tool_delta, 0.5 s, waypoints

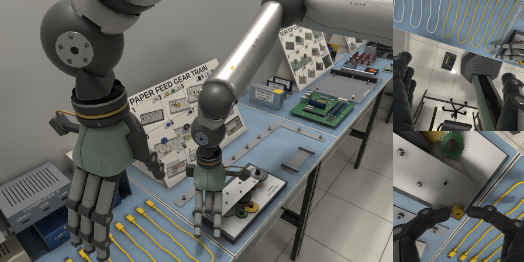R 9 572 516, 0 100 0, -13 0 -99, 21, tips 0 -20 129, 23 103 129, 0 18 131, -23 100 132. L -115 306 285, 0 100 0, 49 0 87, 126, tips 0 76 145, 23 -74 147, 0 -74 147, -23 -74 147. Base. Camera 1426, -3 55 84, 100 5 0

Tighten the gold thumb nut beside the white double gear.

R502500500500500395501t500499500i500500500m500500500r500504496 L500500500500500500500 B500500500
